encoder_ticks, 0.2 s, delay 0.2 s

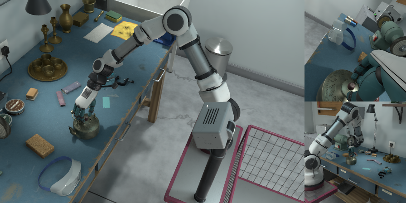R joints 21 39 32 108 37 30 -103, 824 52 88, 1 4 -100, 26 97 4, 28, tips 15 25 124, 21 70 125, 4 67 125, -13 63 121. Camera 286 998 1242, 19 -70 -69, -92 -36 12
2285,2492,2414,3271,2473,2391,872,28,15,25,124,21,70,125,4,67,125,-13,63,121

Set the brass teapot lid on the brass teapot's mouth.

2284,2435,2407,3257,2461,2451,920,28,15,25,124,21,68,125,4,68,125,-13,68,122
